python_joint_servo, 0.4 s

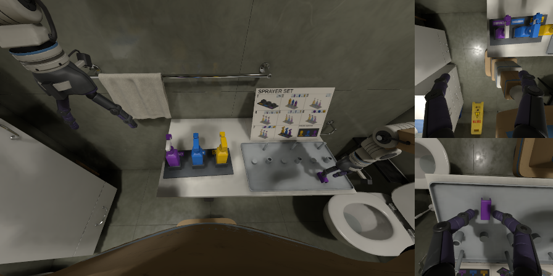R joints 72 63 -113 58 -52 12 2, 327 -593 59, 0 0 -100, 2 100 0, 33, tips 0 -25 146, 0 24 146. L joints 146 31 -124 113 -71 42 -105, 342 255 426, 0 0 -100, 0 -100 0, 126, tips 0 75 146, 0 -74 147. Torso joints 623. Base. Camera 90 -5 685, 61 -2 -79, -3 -100 0
right.servo_j([1.264, 1.095, -1.969, 1.014, -0.910, 0.210, 0.037])
right.gripper.move(0.033)
right.move_thumb(0.000, -0.025, 0.146)
right.move_index(0.000, 0.024, 0.146)
left.servo_j([2.541, 0.537, -2.157, 1.969, -1.244, 0.727, -1.835])
left.gripper.move(0.126)
left.move_thumb(0.000, 0.075, 0.146)
left.move_index(0.000, -0.074, 0.147)
torso.move(0.623)
base.move(0.000, 0.000, 0.000)

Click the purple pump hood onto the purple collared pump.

right.servo_j([1.240, 1.065, -1.967, 0.982, -0.892, 0.219, 0.044])
right.gripper.move(0.032)
